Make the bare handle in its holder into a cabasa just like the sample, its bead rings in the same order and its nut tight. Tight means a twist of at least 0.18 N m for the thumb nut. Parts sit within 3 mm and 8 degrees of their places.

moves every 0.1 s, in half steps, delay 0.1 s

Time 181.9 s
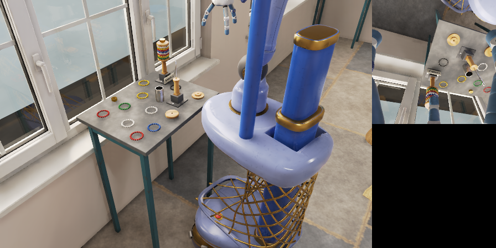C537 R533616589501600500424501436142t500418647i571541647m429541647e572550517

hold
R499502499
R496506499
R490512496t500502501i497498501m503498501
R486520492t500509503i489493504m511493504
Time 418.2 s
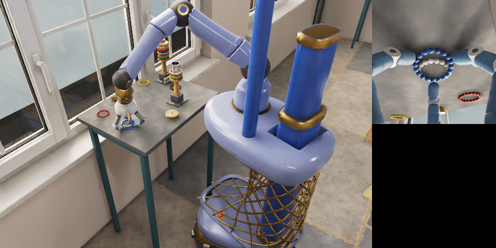C537 R432694516492597522402488517055t500464637i531518637m469518637e491587541

hold
hold
Rt500502499i498499497m503499497
Rt500506496i496498496m504498496
Ri496498496m504498496
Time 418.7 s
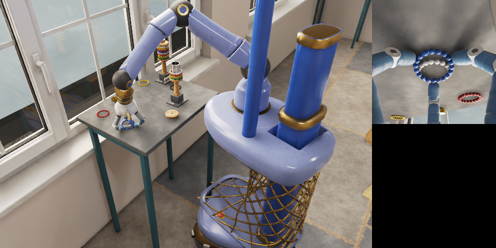C537 R431695516492597522402488517051t500466636i529517635m471517635e491588541

Rt500502498i496498497m499500500
Rt500500501i496498499m505497499
hold
Rt500502500i496497499m507497497
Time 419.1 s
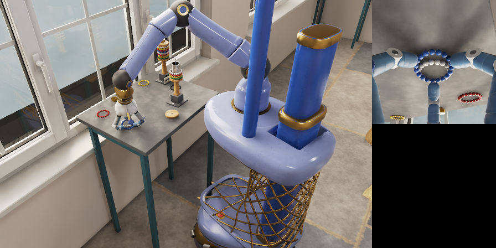C537 R431694516492597522402488517048t500468635i527516634m472516634e491587541

Rt500503499i495497498m508497496
Rt500504498i494497497m508496495
Rt500505498i493496497m509496495
Ri492496496m510495495
Rt500506498i491495496m511495495
Rt500507497
Ri490494495m512494494
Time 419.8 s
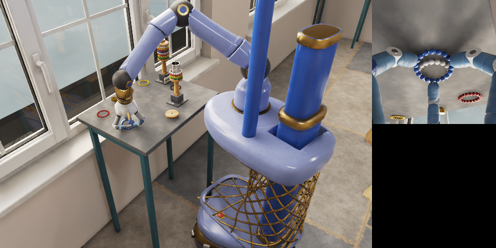C537 R431694516492597522402488517048t500468635i527516634m472516634e491588541

R501500499t500508497i489494495m513494494
R501496499t500509496i488493494m514493493
R501494499
R501492499t500510496i487492494m516493492
R501488499t500511495i486492493m516492491
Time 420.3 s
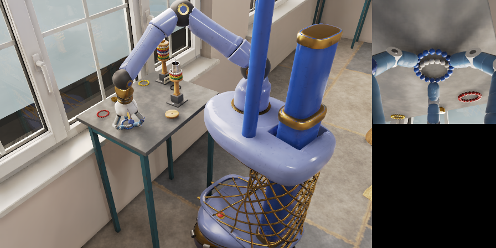C537 R432693516492597522402488517048t500468635i527516634m472516634e492587540

R500488497
R500492497t500512494i485491491m518491490
hold
Rt500513494i484491491m519491489
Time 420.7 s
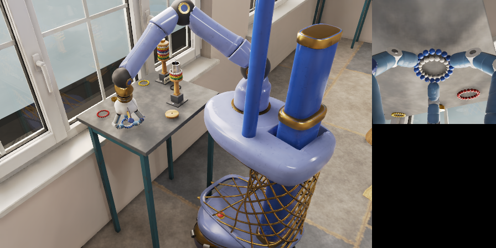C537 R432692515492597522402488517048t500468635i527516634m472516634e492586540

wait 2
R500496503
R501490501
R501482501
R501474501
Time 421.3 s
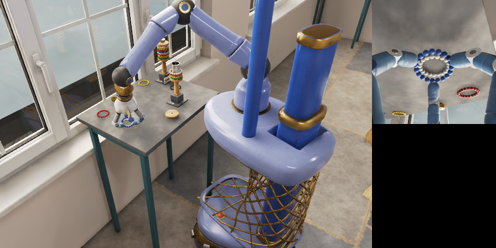C537 R432690516492597522402488517048t500468635i527516634m472516634e493585540

R503464503499504499500e511488508
R507458504499508499500
R511460511499514499500
R518462515496522499500
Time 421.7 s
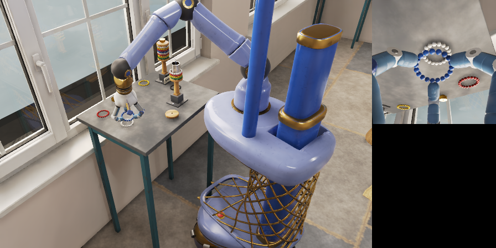C537 R433681517494597522403489523048t500468635i527516634m472516634e497581542

R523464523493528499500
R527464530493532499500
R530466530492534497500
R531466528492534497500
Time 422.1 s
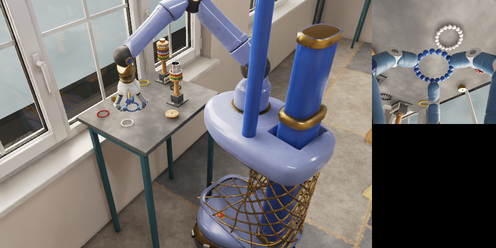C537 R439674522499599517411491545048t500468635i527516634m472516634e504575545

R531466528493536499500
R533466530492536500500e538474518
R534466531492536500500e544474518
R533464532493536501500e545472511
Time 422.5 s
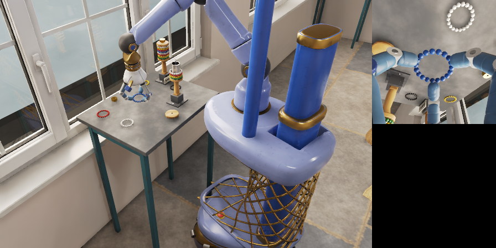C537 R447666529502599511427494568048t500468635i527516634m472516634e513568549

R531464531493536501500
R531466528493534501500
R530466530493534501500
R528466531492534503500
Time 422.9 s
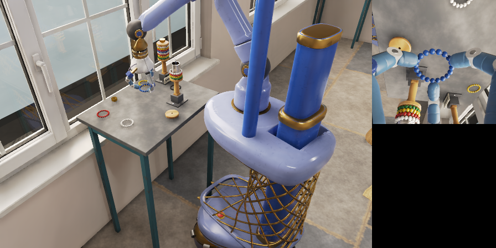C537 R453659535502600505447497585048t500468635i527516634m472516634e523562549

R528462531492532503500
R531460531494528503500
R531458528496522501500
R528454528497516500500
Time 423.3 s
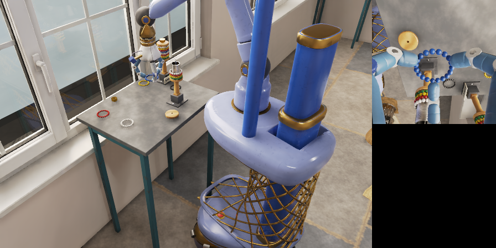C537 R460650541499600500467500594048t500468635i527516634m472516634e535556546

R528452528500508500500
R531454528
R534460528
R535468532
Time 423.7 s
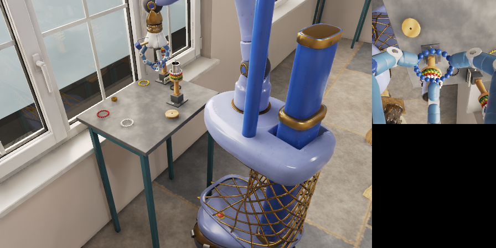C537 R467640548499600500470500595048t500468635i527516634m472516634e543552539

R537480534
R540492534
R538498535499502499500
R537500534
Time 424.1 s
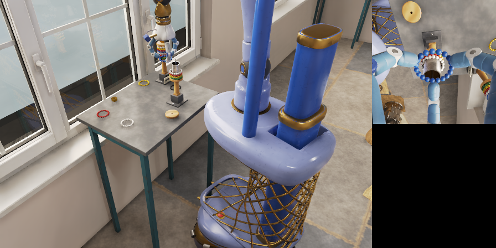C537 R475637555499600499471501596048t500468635i527516634m472516634e549550532

R533504532
R530508530501500499500
R523512523
R516516515
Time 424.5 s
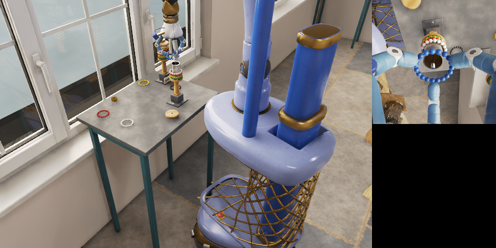C537 R481639562499600499471501596048t500468635i527516634m472516634e550549530

R510520510
R504522504i484490492m520492490
R500520500
R500516500
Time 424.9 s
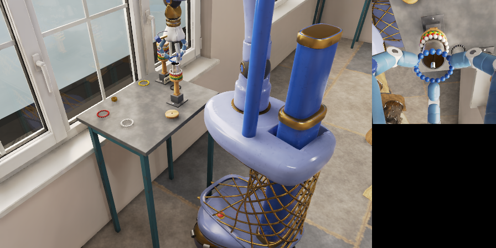C537 R482644563500600499471501596048t500468635i527516634m472516634e550549532

R500512500
hold
R500502500
R500502500
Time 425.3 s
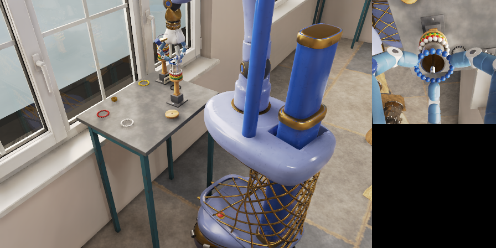C537 R482645563500600499471501596048t500468635i528516634m472516634e550550533

hold
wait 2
R503500500
R503504500
R503506500
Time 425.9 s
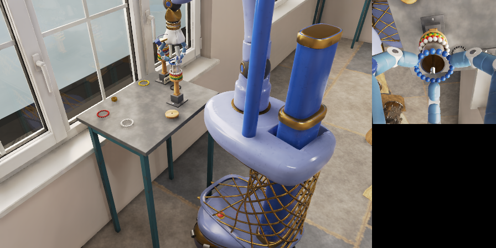C537 R483646563500600499471501596048t500468635i528516634m472516634e550550533

R501508499
R501510499
R500512500
R499514501e500504517
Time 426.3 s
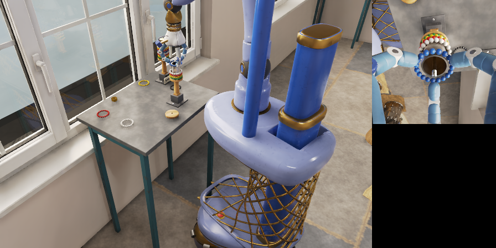C537 R483648563500600499471501596048t500468635i528516634m472516634e549550534

R500516500e501504518
R500520500
R500520500
R500520500
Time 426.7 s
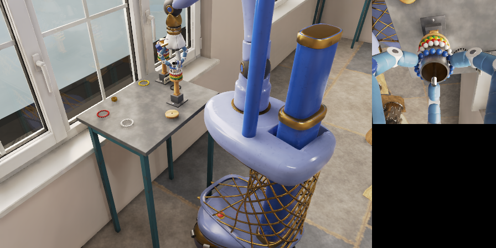C537 R483652563500600499471501596048t500468635i528516634m472516634e549551538

R500514500
R501508501
R501504501
hold
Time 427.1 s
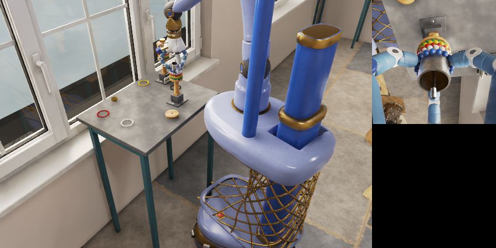C537 R483655563500600499471501596048t500468635i528516634m472516634e549551539

hold
Rt500510496i487493494m515493493
Rt500503499i495497498m505498498
Rt500499501i500500501m500500501
Rt500498502i501501502m499501502
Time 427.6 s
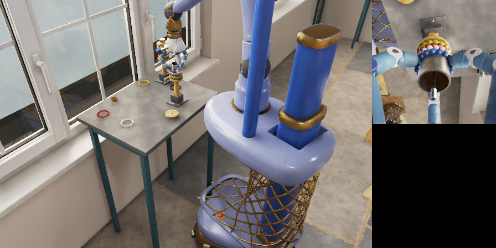C537 R483655563500600499471501596048t500468635i528516634m472516634e548551539

Ri502501503m498501503
Rt500497503i503502504m497502504
Rt500497503i503501503m497502504
Rt500497502i502501502
Ri502501501
hold
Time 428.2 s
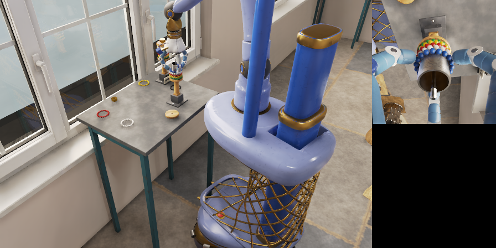C537 R483655563500600499471501596057t500464639i531518639m468519639e549551539

Rt500499500
hold
hold
R500494500
R500486500
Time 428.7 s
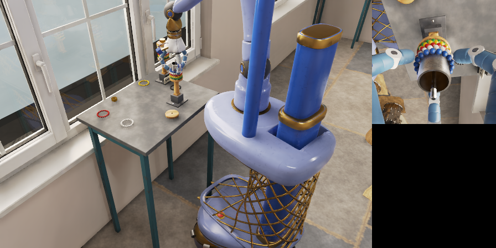C537 R483655563500600499471501596058t500463639i532518639m468519639e549551539

R499478499
R499468499
R500458500
R499452499
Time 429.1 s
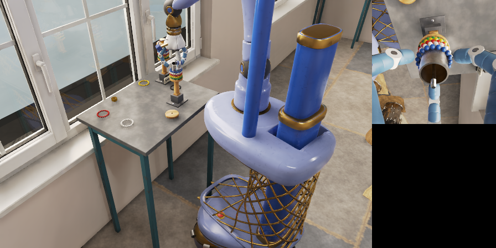C537 R483649563499600499471500596058t500463639i532518639m468519639e550550534

R490454496500498500500
R479460493
R463470492500496500500
R450480490500494500500t500502498i498499498m501499498
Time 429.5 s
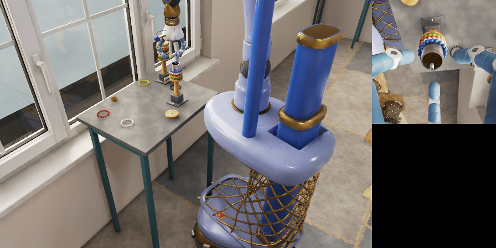C537 R479639562499600500470500595058t500463639i532518639m468519639e549550533

R439492485499492499500t500504499i496498499m504497499
R431504482500492500500t500501498i499499498m501499498
R428516482500492500500t500503499i496498499m504497499
R432524480500492500500t500507498i491495497m509495497
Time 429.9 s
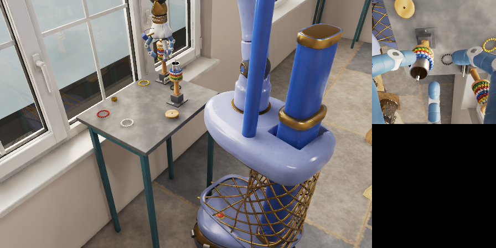C537 R466639558500600499464501593053t500465638i530517638m470517638e540555546

R435536480t500499499i501501499m499501499
R438546480500498503500t500497500
R439552482e444538531
R438556483
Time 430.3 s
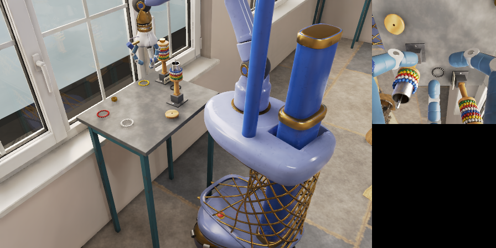C537 R451647554501600499461501592052t500465637i529517636m471517637e527563554

R433554482
R431548482t500501499
R428544482
R428542482
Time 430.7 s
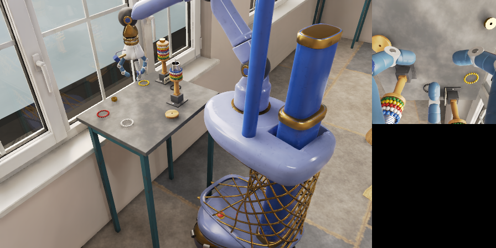C537 R437658550501600499461501592054t500465637i531518637m470518637e511574556

R428542479t500499500
R426542478t500499501
R425542479
R425542482e439572479
